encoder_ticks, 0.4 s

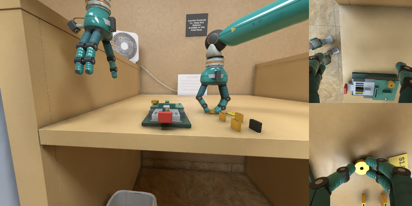R joints 120 85 -98 90 -74 79 -36, 548 -371 877, 0 0 -100, -43 -90 0, 17, tips 0 -17 145, 12 17 146, -12 17 147. L joints 149 34 -111 67 -48 82 27, 561 -4 1001, 0 0 -100, 90 -43 0, 126, tips 0 75 145, 12 -74 147, -12 -74 147. Torso joints 380. Head -18 8. Camera 183 -29 964, 94 -31 -14, -31 -95 0
3417,3010,934,3071,1201,2943,1633,17,0,-17,145,12,17,146,-12,17,147,3739,2438,787,2808,1504,2977,2355,126,0,75,145,12,-74,147,-12,-74,147,380,1840,2140

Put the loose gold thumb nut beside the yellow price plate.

3416,3010,934,3072,1200,2942,1633,23,0,-21,145,12,20,146,-12,20,147,3739,2438,787,2808,1504,2977,2355,126,0,75,145,12,-74,147,-12,-74,147,380,1840,2140
